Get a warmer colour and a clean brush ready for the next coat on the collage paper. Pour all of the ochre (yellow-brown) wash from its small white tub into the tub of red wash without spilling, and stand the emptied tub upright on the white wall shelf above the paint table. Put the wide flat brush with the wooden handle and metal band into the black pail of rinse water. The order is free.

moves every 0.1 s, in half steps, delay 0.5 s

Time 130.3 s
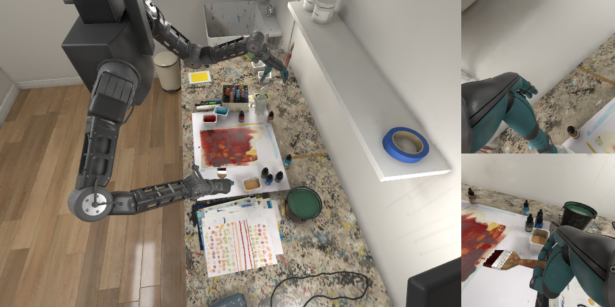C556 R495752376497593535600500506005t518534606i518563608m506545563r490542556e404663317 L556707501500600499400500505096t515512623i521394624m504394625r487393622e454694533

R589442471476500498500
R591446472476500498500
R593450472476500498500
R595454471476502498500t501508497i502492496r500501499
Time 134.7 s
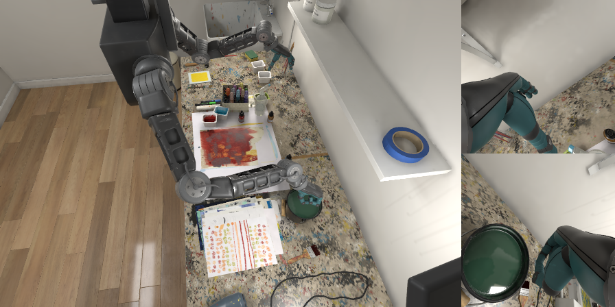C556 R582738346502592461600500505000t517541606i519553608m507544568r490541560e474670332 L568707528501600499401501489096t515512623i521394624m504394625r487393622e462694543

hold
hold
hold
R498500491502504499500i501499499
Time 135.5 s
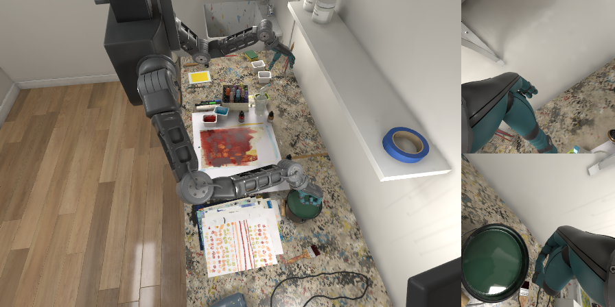C556 R582738346502592461600500505000t517541606i519553608m507544568r490541560e475669331 L569707530501600499401500488096t515512623i521394624m504394625r487393622e463694544

R480498446520526486500i499507500
R480500444522528487500t500496500
R480502444522528487500
R480506444522528487500
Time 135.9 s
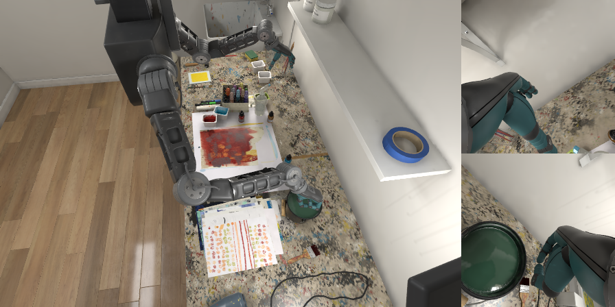C556 R580738341503595468600495495006t517532606i518563608m507543571r490540564e472666328 L569707530501600499401500488096t515512623i521394624m504394625r487393622e463694544

R480508446522528487500
R479514448522528487500
R479518448522528487500e474508498
R481524450522528487500e473516502
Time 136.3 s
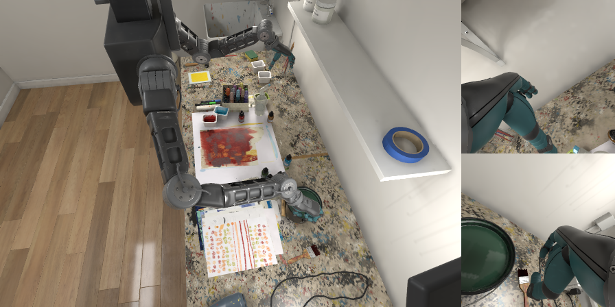C556 R576738330508598482596488474019t517523606i517570608m507544574r490540566e465662324 L569707530501600499401500488096t515512623i521394624m504394625r487393622e463694544

R482528453520528486500e473526508
R481534457520528486500
R483538459522528487500
R484542461522528487500
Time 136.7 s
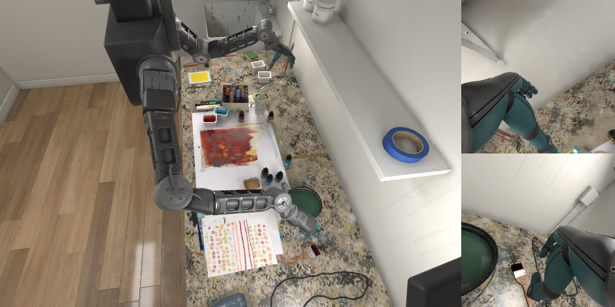C556 R572741319515599495587485453019t517523606i517570608m507544574r490540566e459662323 L569707530501600499401500488096t515512623i521394624m504394625r487393622e463694544

R488544464520528484500
R486550470520528486500
R487552475522528487500
R490552479522528487500
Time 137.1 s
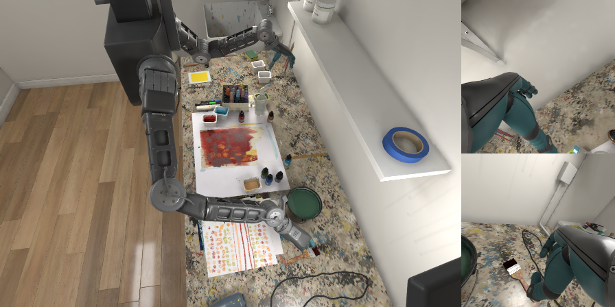C556 R568747310524597506574485435019t517523606i517570608m507544574r490540566e455668325 L568707530501600499401500488096t515512623i521394624m504394625r487393622e463694544

R492552482520528486500
R491552486520526486500
R493546488517522488500
R494534488512516493500
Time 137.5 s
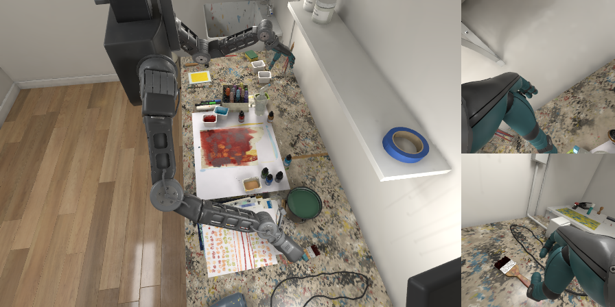C556 R566757304536592515558490419019t517523606i517570608m507544574r490540566e453678331 L568707530500600499401500488096t515512623i521394624m504394625r487393622e463694544

R497522493507512496500
R499510498
hold
hold
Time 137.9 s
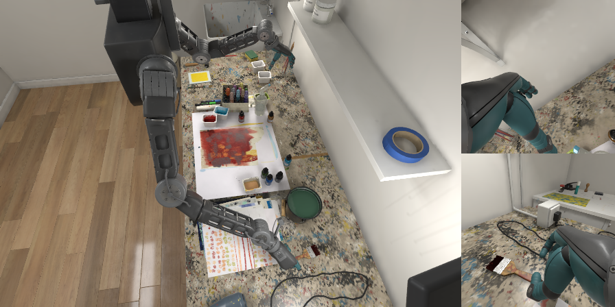C556 R565767301547586520542498409019t517523606i517570608m507544574r490540566e454687339 L568707530501600499401500488096t515512623i521394624m504394625r487393622e463694544

hold
R509510504
R519520508
R526536512
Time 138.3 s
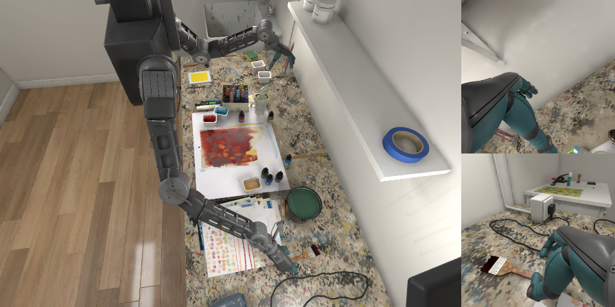C556 R564770300550584520537500407019t517523606i517570608m507544574r490540566e455689342 L568707530501600499401500488096t515512623i521394624m504394625r487393622e463694544

R526546510500502500500
R519548508
R509540506
R502528500500500500500
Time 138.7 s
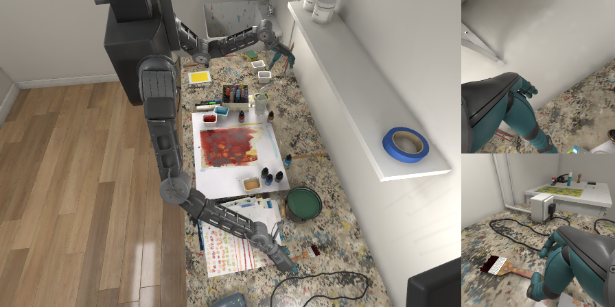C556 R566772301550584520537500407019t517523606i517570608m507544574r490540566e458690344 L568707530500600499401500488096t515512623i521394624m504394625r487393622e463694544

R500518498
R500508498
hold
hold
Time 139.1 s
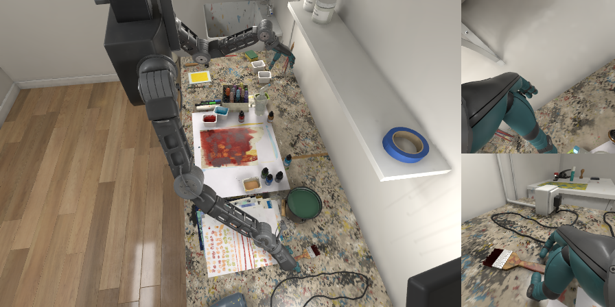C556 R570781303550584520537500407019t517523606i517570608m507544574r490540566e468692350 L569707530501600499401500488096t515512623i521394624m504394625r487393622e463694544

Rt500505500i500495500
hold
Ri500495500
Rt500502500i500495500
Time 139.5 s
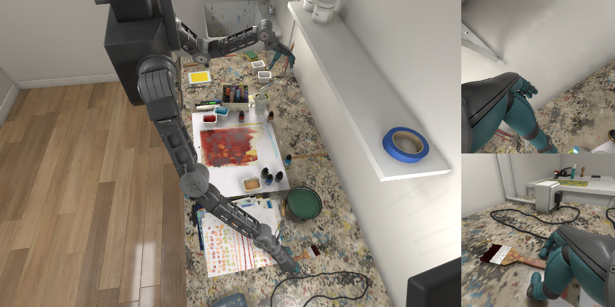C556 R570783303551584520537500407019t517523606i517570608m507544574r490540566e471692351 L569707530501600499401500488096t515512623i521394624m504394625r487393622e463694544

Rt500502500i500495500
Rt500502500i500501500
Rt500503500i500502500
Rt500504500
hold
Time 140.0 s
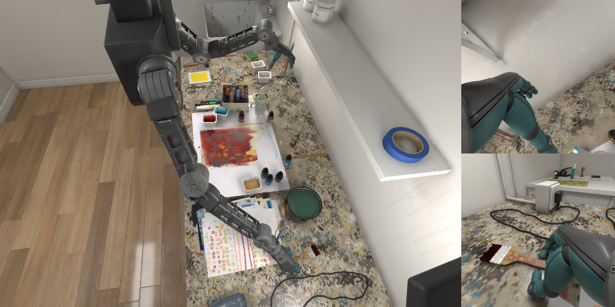C556 R570783303551584520537500407012t517528606i517565608m507544574r490540566e471692351 L569707530501600499401500488096t515512623i521394624m504394625r487393622e463694544

Rt500504500
Rt500502499i500496499
R500498500t501508496i502490496m500500497r500500498
R500492500t502513493i503485492r500500497
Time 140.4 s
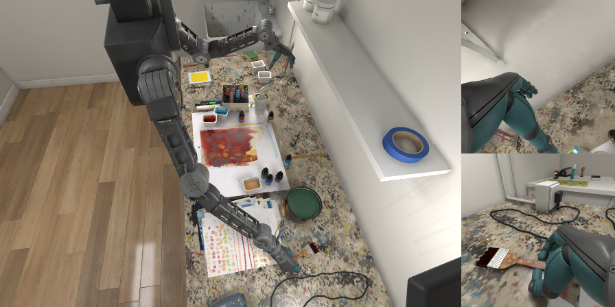C556 R570783303550584520537500407008t517531606i518564608m507544574r490540566e471692351 L569707530501600499401500488096t515512623i521394624m504394625r487393622e463694544

R500482500i503487493m500500497r500500497
R500464500t501511495i502489495m500500497r500500497
R500452500t500506497i500493497m500500497r500500497e459492474
R500454500m500500497r500500497
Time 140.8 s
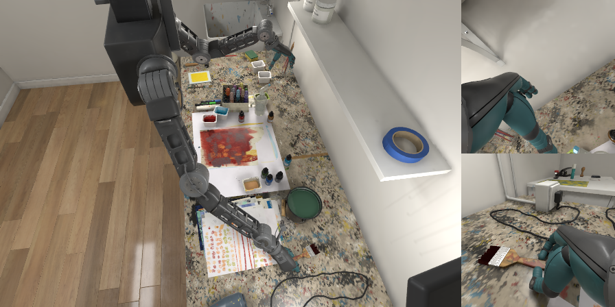C556 R570783303550584520537500407005t518534606i518563608m507544574r490540566e471692351 L569707530501600499401500488096t515512623i521394624m504394625r487393622e463694544

R500464500t500507496i500491495m500500497r500500497
R502480500t500506497i501493496m500500497r500501497
R500492500m500500497
Rm500500497r500501498
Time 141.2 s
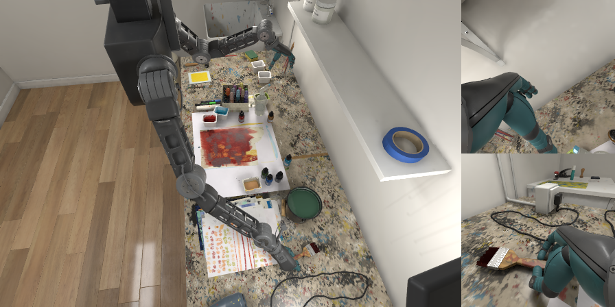C556 R570778303550584520536500407004t518534606i520563608m507544569r490540562e465692347 L569707530500600499401500488096t515512623i521394624m504394625r487393622e463694544

Rm500501498r500501499
R500498500
R500484502r500501499
R500464502
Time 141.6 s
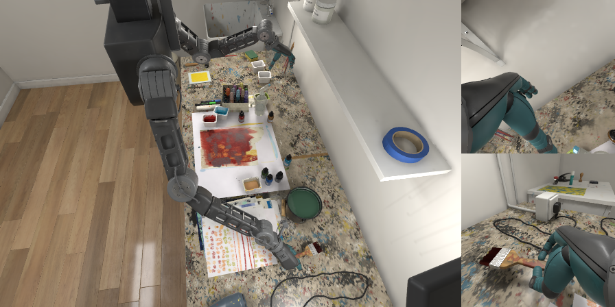C556 R570772303550584520536500407004t518534606i518562608m507544565r490541558e461691345 L568707530500600499401500488096t515512623i521394624m504394625r487393622e463694544

R501434502
R501414504
R503402507498496501500t500507496i501492496r499501500e465462457
R504404509492490506500t501509495i502490495e474452451
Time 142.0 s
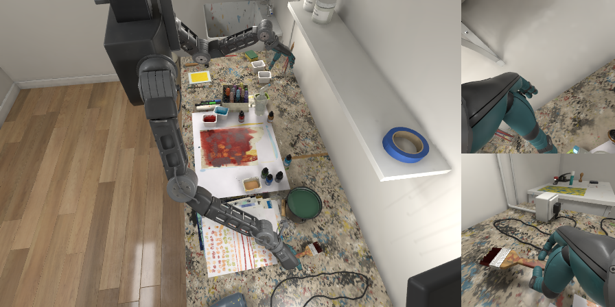C556 R570771303550584520536500407005t518534606i518562608m507545563r490542557e460690344 L569707530501600499401500488096t515512623i521394624m504394625r487393622e463694544

R506412510487484513500t501511494i502489494e489446450
R507426514481478518500t501512493i503487493e500444455
R508436520479474520500t501514492i503486492e508442459
R508440527479474522500t501513493e513440462
